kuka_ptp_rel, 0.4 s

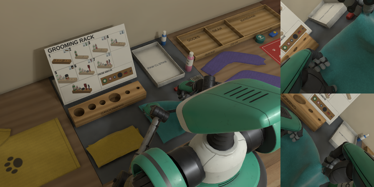R joints 19 68 -35 129 34 -64 48, 419 -233 108, 0 -2 -100, 99 12 -1, 0, tips 15 42 123, 20 56 126, 2 52 124, -13 48 122, -28 49 109. L joints 27 7 -55 95 1 -72 40, 441 -92 25, 1 -3 -100, -95 32 -2, 50, tips 15 -14 125, 21 -79 126, 4 -79 126, -13 -80 122, -28 -82 109. Torso joints 313. Base. Camera -240 456 1272, 53 -35 -77, -53 -85 3

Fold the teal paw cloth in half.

R: PTP_REL {A1 0.04, A2 -0.13, A3 -0.05, A4 0.02, A5 -0.10, A6 -0.12, A7 0.03}
L: PTP_REL {A1 -0.23, A2 -0.02, A3 -0.14, A4 -0.19, A5 -0.27, A6 0.31, A7 0.16}
L: GRIP(53.0)
